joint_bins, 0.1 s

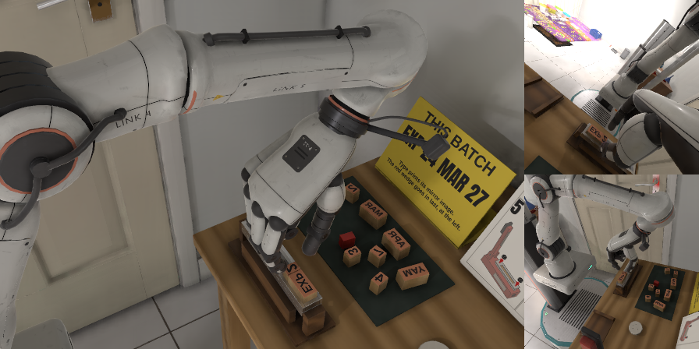R joints -4 22 84 -59 145 119, 502 6 876, 0 0 -100, -99 -12 0, 15, tips 21 41 177, 22 92 178, 9 62 105, -14 57 94, -30 56 84. Torso joints 306. Base. Camera 228 -416 1528, 33 63 -71, 88 -47 0

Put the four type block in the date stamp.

125 127 129 122 126 117 27 128 128 128 128 128 128 128 128 128 128 128 128 128 128 128 128 128 128 128
